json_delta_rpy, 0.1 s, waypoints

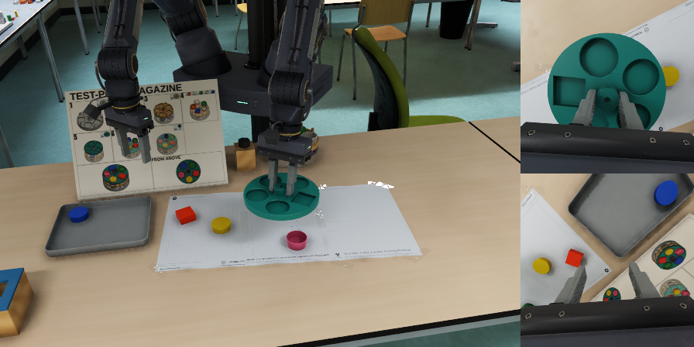R 557 -19 185, 0 0 -100, -8 -100 0, 60. L 489 340 151, 18 0 -98, 1 -100 0, 31. Base. Camera 1254 715 722, -74 -41 -53, -47 88 -3

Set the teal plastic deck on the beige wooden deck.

{"right": {"position": {"x": 0.1, "y": 0.3, "z": 0.0}, "rotation": {"roll": 0.0, "pitch": 0.1, "yaw": -0.1}}, "left": {"position": {"x": -19.2, "y": -7.8, "z": 6.8}, "rotation": {"roll": -0.2, "pitch": 0.3, "yaw": -1.9}, "grip": 0.21}}
